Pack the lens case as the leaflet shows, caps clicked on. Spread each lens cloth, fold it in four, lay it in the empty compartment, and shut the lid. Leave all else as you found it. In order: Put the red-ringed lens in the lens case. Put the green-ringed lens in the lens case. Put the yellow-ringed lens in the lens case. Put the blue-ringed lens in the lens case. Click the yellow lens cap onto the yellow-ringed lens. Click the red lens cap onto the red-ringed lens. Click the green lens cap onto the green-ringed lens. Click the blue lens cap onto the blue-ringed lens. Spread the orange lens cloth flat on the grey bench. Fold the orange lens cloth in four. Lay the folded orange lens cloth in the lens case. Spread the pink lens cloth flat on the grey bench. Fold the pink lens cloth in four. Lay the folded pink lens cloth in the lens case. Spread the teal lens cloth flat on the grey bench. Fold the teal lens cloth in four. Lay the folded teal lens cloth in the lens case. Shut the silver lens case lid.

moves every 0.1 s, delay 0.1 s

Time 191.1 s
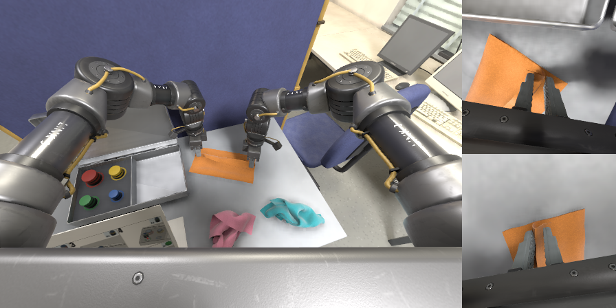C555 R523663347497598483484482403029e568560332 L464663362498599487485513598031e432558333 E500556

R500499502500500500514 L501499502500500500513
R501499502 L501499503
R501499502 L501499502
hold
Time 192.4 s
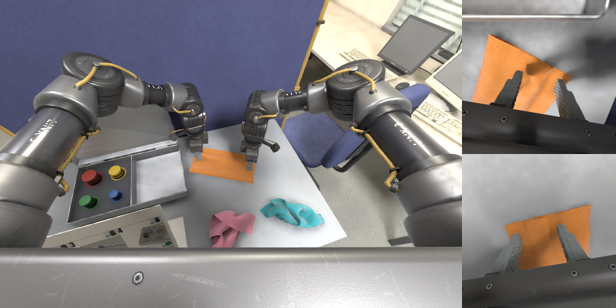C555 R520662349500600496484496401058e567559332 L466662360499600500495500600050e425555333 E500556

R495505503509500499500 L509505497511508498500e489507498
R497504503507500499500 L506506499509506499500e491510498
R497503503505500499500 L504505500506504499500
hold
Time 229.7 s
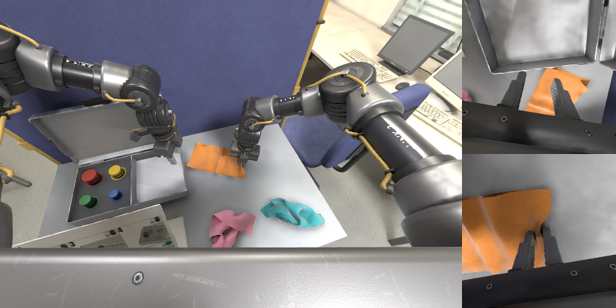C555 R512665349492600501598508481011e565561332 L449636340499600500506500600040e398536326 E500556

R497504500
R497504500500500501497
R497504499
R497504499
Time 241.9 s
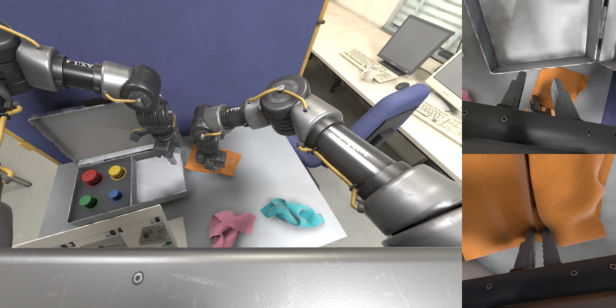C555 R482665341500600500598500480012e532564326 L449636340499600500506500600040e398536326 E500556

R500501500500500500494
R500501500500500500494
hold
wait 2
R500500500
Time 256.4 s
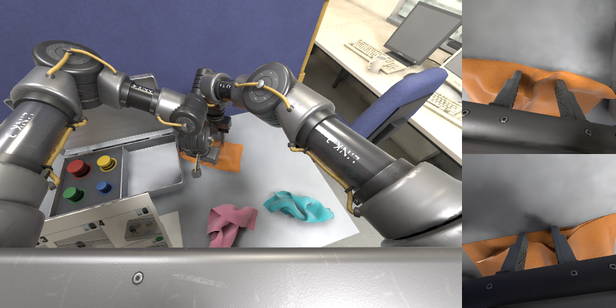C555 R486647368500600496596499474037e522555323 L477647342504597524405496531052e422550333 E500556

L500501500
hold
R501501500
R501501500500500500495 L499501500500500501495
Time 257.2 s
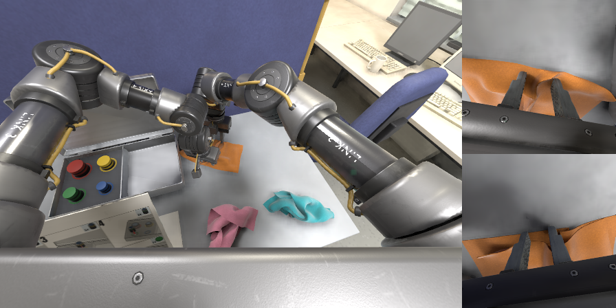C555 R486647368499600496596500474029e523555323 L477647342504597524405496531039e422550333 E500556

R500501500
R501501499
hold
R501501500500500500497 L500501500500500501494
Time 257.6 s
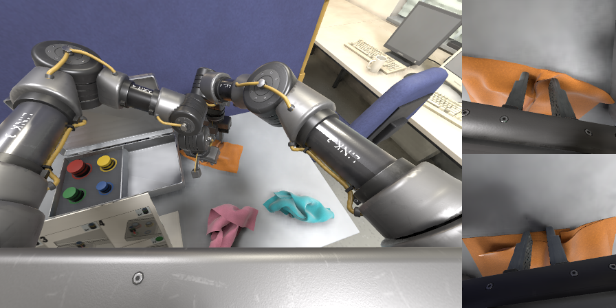C555 R486647368500600497596499474023e523555323 L477647342504597524405496531032e422550333 E500556

R500502500500500500505
R500502500500500500490
hold
R501502500500500500510
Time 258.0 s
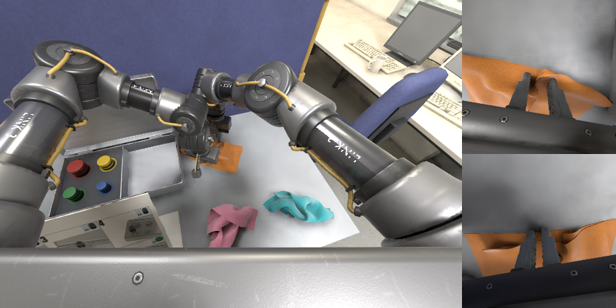C555 R486647368499600497596500474010e523555323 L477647342504597524405496531026e422550333 E500556

hold
L500501500500500500505
hold
hold
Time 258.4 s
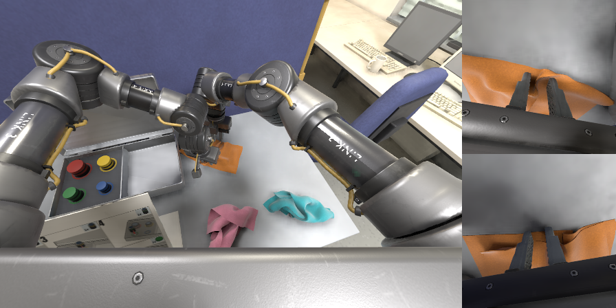C555 R486647368499600497596500474020e523555323 L477647342504597524405496531028e422550333 E500556

hold
L500501500500500500495
hold
hold
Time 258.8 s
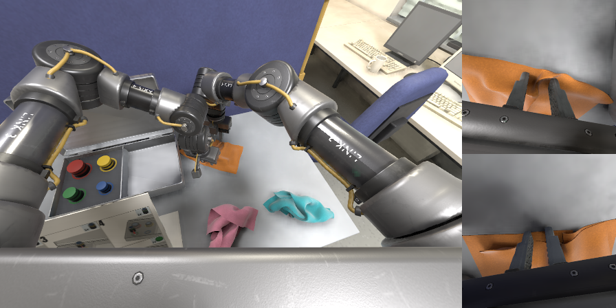C555 R486647368499600497596500474020e523555323 L477647342504597524405496531030e422550333 E500556

R500501500500500499507
hold
hold
hold
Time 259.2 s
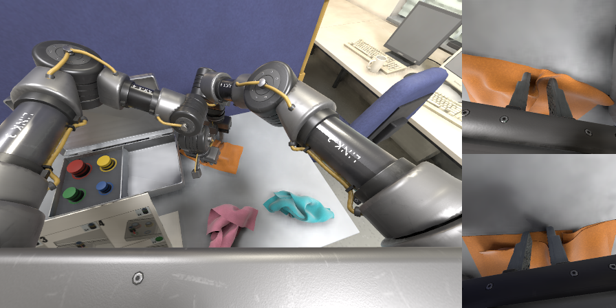C555 R486647368500600497596499474027e522555323 L477647342504597524405496531026e422550333 E500556

R499501500500500500507 L500501501500500501505
R499502500
hold
hold
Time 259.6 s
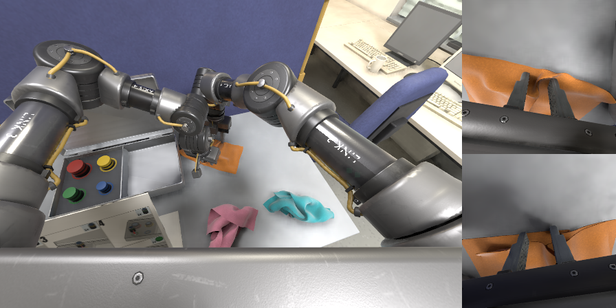C555 R486647368500600497596499474034e522555323 L477647342503597524405495531031e422550333 E500556

R500502499500500500506 L500501500500500500495
hold
hold
R500501500
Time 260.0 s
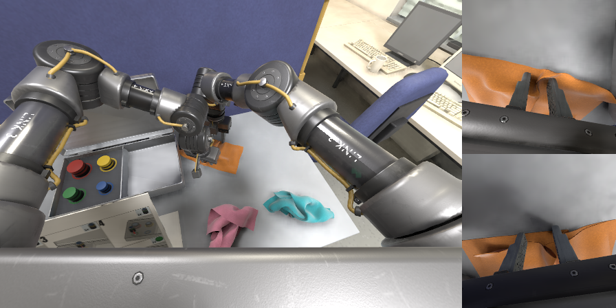C555 R486647368499600497596500473040e523555323 L477647342503597524405496531026e422550333 E500556

R500500500
R500497500
R501496501
R502497504e499494500 L500501500500500500505
R502500504e499495500
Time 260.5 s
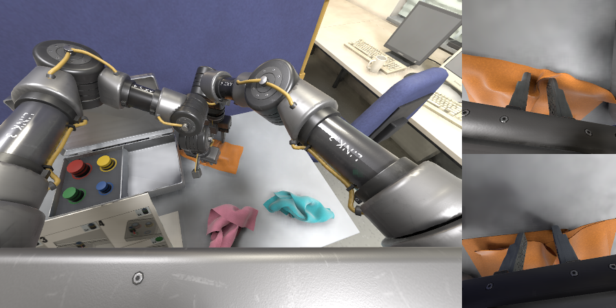C555 R486646369500600497596499473040e523554323 L477647342504597524405496531031e422550333 E500556

R501503502e499497500 L500501500500500500497
R500505500e500498500
R500504500e500499500 L500501500500500500495
R501502500500500500493e501503499
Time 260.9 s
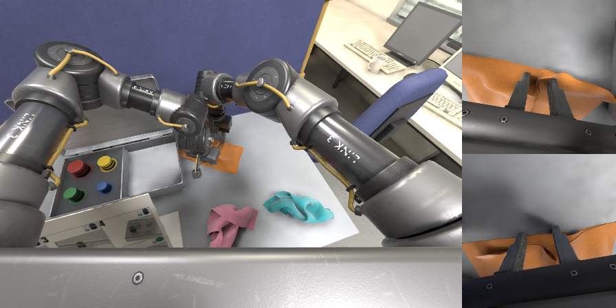C555 R487648369500600497596499473040e523553323 L477647342504597524405496531026e422550333 E500556

R501502500e500504500
R501503500500500500490e501503500
hold
R501504499499500500494
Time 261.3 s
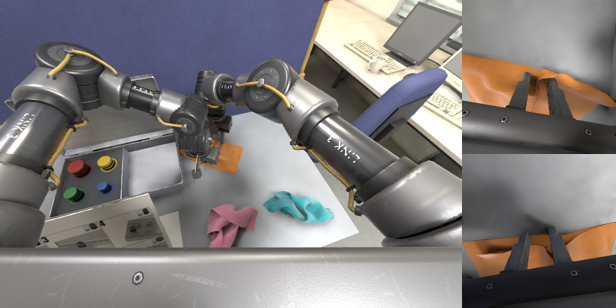C555 R487648369499600497596500474029e523553323 L477647342504597524405496531026e422550333 E500556

L500501501500500500505
R502504498499500499494
hold
L500501500500500501495
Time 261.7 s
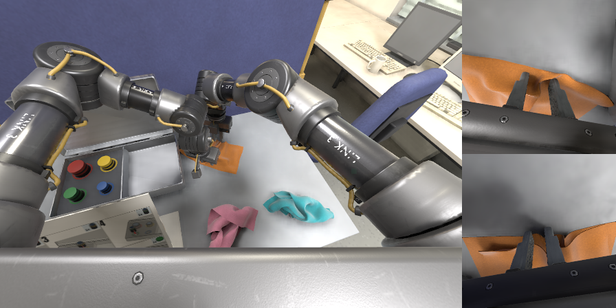C555 R487648369500600496596499473018e523554323 L477647342504597524405496531031e422550333 E500556

hold
hold
hold
R501504499500500500504
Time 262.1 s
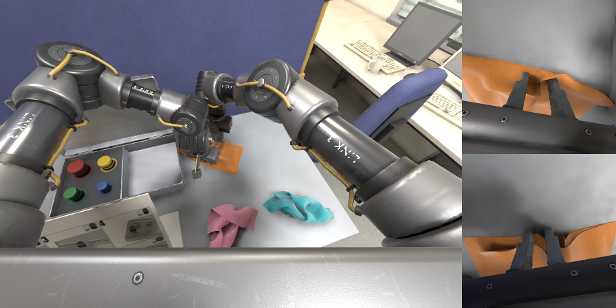C555 R487648369499600496596500473018e523554323 L477647342503597524405495531031e422550333 E500556

hold
hold
R501504499499500499497
hold
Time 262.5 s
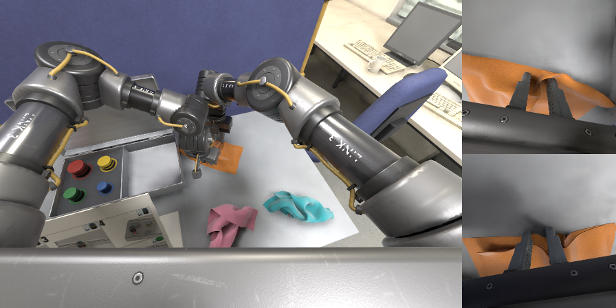C555 R487648369499600497596500473022e523553324 L477647342503597524405495531026e422550333 E500556

hold
L500501501500500500505
hold
R501504499500500500495 L500501501500500500495
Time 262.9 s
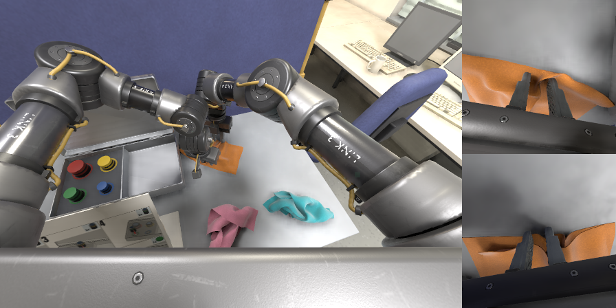C555 R487648369499600496596500473020e523553324 L477647342503597524405496531030e422550333 E500556

L501501500500500500490
R501504500 L501501500500500500490
L501501500500500500490
hold
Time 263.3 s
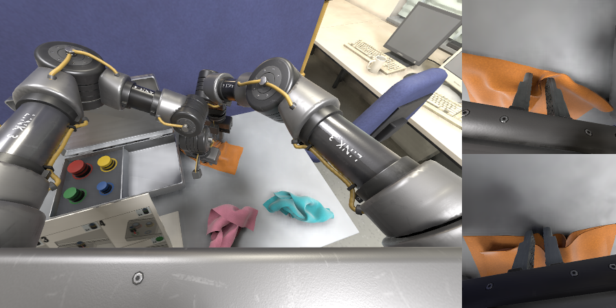C555 R487648369499600497596500473015e523553324 L477647342504597525405496531021e422550333 E500556

hold
R501504499499500499496 L499500501500500500497
L500501501
L500501501
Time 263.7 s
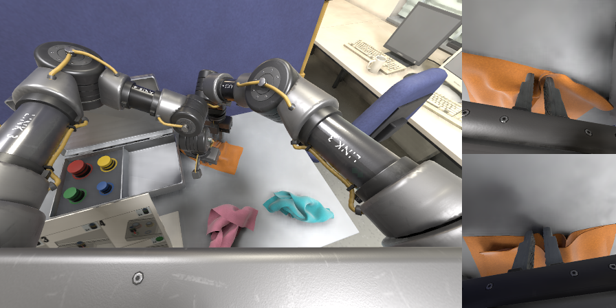C555 R487648369499600496596500473011e523554323 L477647342504597525405496531016e422550333 E500556

hold
R501504500500500500497 L500501501499500500494
R501503500
hold
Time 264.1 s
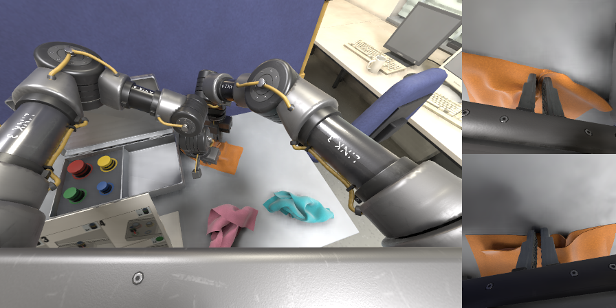C555 R487648369499600496596500473008e523554324 L477647342504597524405496531011e422550333 E500556

L500500500
R500502500500500499497 L500500500500500500496
hold
R500502500500500500505
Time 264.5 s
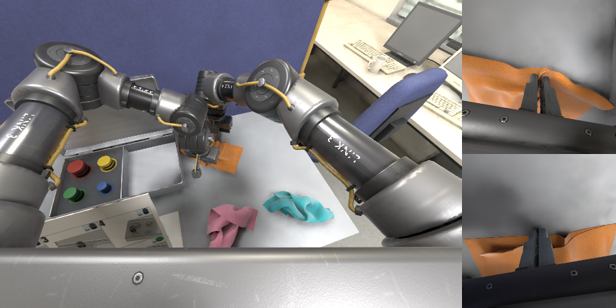C555 R487648369500600496596499473002e523553323 L477647342504597524405496531006e422550333 E500556

R500502500 L500500500
hold
R500502500500500500497
L500500500500500500490
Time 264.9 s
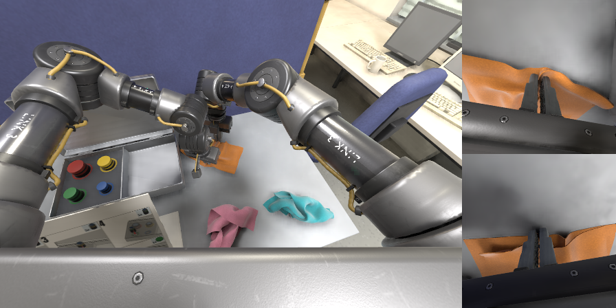C555 R487648369500600496596499473004e523553323 L477647342504597524405496531006e422550333 E500556

hold
R500501500
L500500500
hold
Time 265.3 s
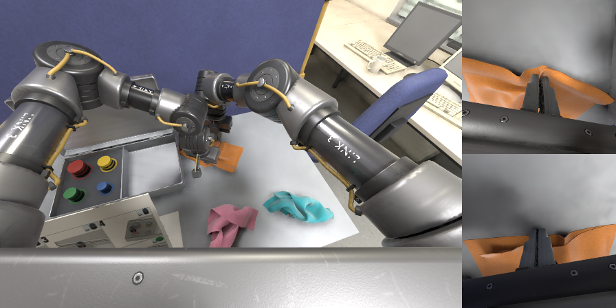C555 R487648369500600496596499473002e523553323 L477647342504597524405496531003e422550333 E500556

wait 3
R499500501 L500500500
hold
hold
R500500500
